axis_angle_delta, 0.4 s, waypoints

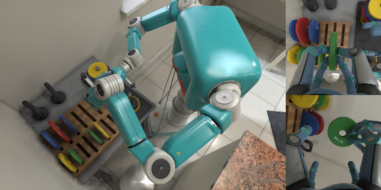R 503 79 970, 74 66 -14, 32 -16 93, 108, tips 0 -61 123, 61 0 123, 0 60 124, -60 0 123. L 541 152 1009, 45 -25 -86, -6 -97 25, 17, tips 0 15 122, 16 0 122, 0 -16 122, -16 0 123. Base. Camera 382 499 1670, -7 -47 -88, -99 11 2

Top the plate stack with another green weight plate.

right position: -0.5 1.8 0.4; rotation: 0.59 -0.80 0.06 8.1; gripper: 10.9; thumb: 0.0 0.0 0.1; index: 0.0 0.0 0.1; middle: 0.0 0.1 -0.1; ring: 0.0 0.0 0.0
left position: -0.1 -0.1 0.3; rotation: -0.71 0.04 -0.71 0.7; gripper: 0.3; thumb: 0.0 -2.1 -1.4; index: -3.1 -0.1 -2.2; middle: -0.1 3.1 -2.3; ring: 3.4 -0.1 -2.8
base: 0.0 0.0 0.0
